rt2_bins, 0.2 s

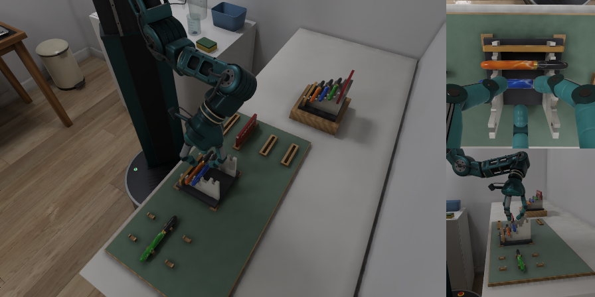R 500 95 961, -7 -6 -100, -18 98 -5, 35, tips 0 -26 153, 23 13 153, -22 13 153. Base. Camera 922 6 1526, -60 20 -77, 32 95 0

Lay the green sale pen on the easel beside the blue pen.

0 135 117 140 132 124 128 195 128 128 128 128 128 128 128 128 128 128 128 128
